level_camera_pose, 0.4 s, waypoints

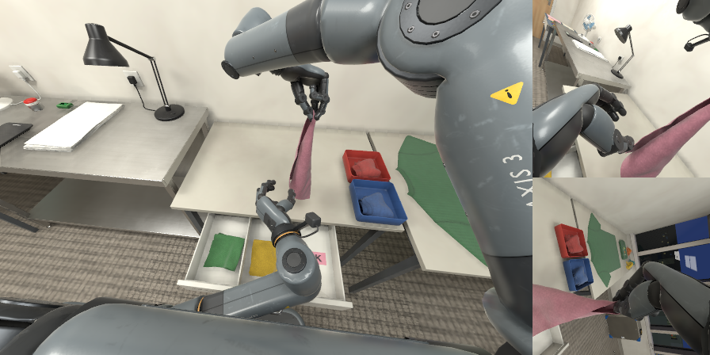R 124 255 426, 28 81 -52, 94 -11 33, 0, tips 16 41 124, 24 52 125, 6 48 124, -14 43 57. L 41 411 300, 38 32 87, 91 0 -41, 39, tips 17 -19 124, 26 -74 125, 6 -74 125, -13 -40 67. Base. Head 6 50. Camera 1484, 0 77 64, 100 0 0
R531564357528581448594489533000t500500500i500500500m500500500r500500500 L510603325538532587591500459039t500500500i500500500m500500500r500500500 B500500500 E500500

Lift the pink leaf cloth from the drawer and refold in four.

Rt503521492i499488495m500492495 L514611328528540587595501469025t501490498i500506499m500506499r500500498
